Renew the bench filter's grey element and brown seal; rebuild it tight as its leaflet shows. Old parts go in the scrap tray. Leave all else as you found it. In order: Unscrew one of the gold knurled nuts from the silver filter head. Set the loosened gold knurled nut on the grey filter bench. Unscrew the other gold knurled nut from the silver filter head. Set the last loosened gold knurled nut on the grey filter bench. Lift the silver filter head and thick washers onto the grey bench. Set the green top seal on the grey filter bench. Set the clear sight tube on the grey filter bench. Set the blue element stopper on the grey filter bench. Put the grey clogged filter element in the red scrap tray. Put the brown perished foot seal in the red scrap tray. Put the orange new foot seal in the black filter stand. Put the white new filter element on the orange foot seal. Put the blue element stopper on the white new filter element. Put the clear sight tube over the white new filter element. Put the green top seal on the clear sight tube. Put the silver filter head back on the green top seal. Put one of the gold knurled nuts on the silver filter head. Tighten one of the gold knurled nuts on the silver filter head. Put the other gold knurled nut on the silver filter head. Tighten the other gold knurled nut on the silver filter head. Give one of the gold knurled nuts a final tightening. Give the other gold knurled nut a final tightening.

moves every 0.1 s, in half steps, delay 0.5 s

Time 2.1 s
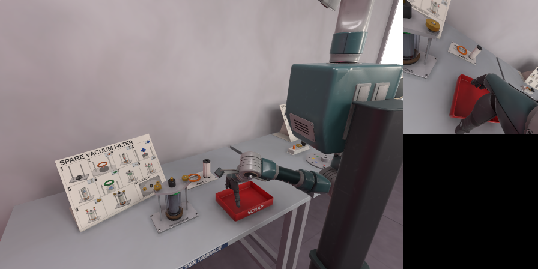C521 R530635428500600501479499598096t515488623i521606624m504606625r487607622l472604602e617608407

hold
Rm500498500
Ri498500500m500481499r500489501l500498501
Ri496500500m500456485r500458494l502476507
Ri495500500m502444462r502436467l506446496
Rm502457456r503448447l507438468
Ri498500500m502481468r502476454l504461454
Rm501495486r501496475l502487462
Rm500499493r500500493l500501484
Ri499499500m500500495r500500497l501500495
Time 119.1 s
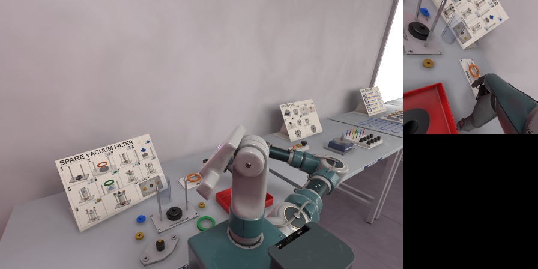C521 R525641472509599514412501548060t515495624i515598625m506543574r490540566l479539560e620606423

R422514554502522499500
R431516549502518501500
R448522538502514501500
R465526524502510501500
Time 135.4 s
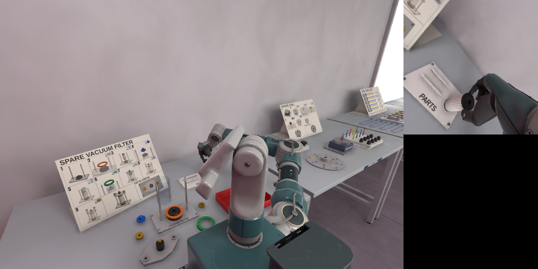C521 R505637505513598511435500576024t515519624i515572626m506543574r490540566l478539560e588597443

R486464465m500500497l500500498e499482496
R475464443m500500497r500500497l500500498e500476494
R468464424500498500500
R460466412m500500497r500501497l500501498
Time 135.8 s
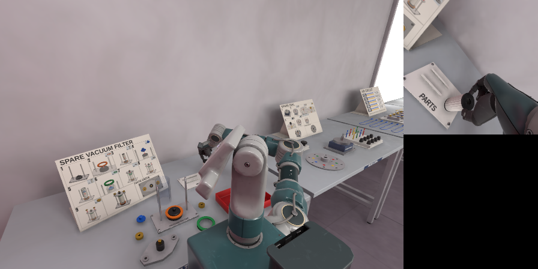C521 R505637505513598511435500576022t515520624i516571625m506544572r490540564l479540557e588596443

R456468406498498501500
R454468405498496501500i501485496m500500497r500501498l500501498
R453468407e472466498
R449464410499496498500m500501498r499501498l500501498
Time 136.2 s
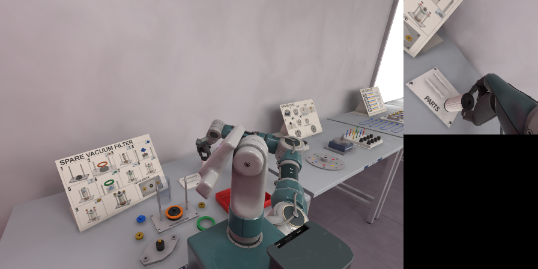C521 R502630498513598512434500576022t515520624i516571626m506544568r490540561l479540555e588592442

R447464411499496498500
R444466414500496500500
R444468414498496501500
R446474412498496501500e446464493
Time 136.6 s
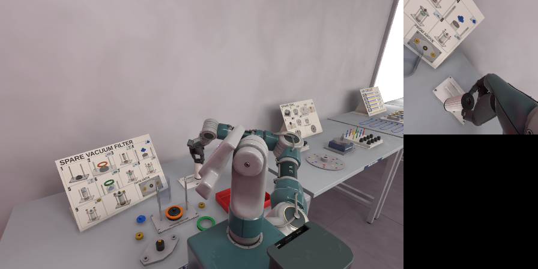C521 R493623479512599512433500574022t515520624i516571626m506544565r490541558l478541553e585588442

R450484406500496500500e447464490
R460502405e450472492
R471522406500498500500e457482494
R482538422
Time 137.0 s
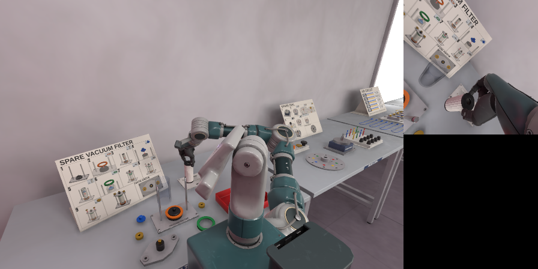C521 R482616461512598512431500572022t515520624i515570625m506545563r490542556l478542551e575580441

R492544442498498499500
R496542466
R499534484500498500500
R500522494
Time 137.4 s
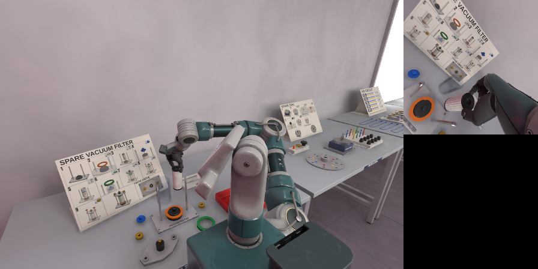C521 R471613442512599513429499571022t515520624i515570625m506545563r490542556l478542551e564573440

R499510496
hold
hold
R499500498
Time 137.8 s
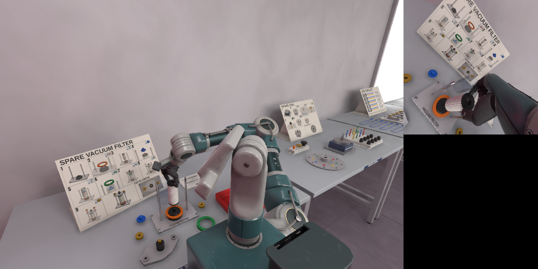C521 R469621430512599512428500570022t515520624i515570625m506545563r490542556l478542551e558572440

hold
hold
hold
R500508500498500501500
